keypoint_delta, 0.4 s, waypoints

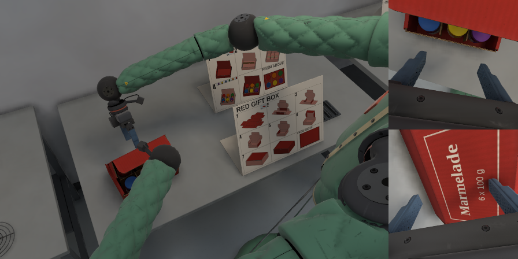R -200 932 652, 32 82 -48, 46 -58 -68, 110. L -96 906 492, -19 94 29, 83 0 56, 84. Base. Camera 1076, 3 80 61, 100 -4 0

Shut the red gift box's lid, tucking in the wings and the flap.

R501504496497503506501501498 L500500500500500500500500500 B500500500
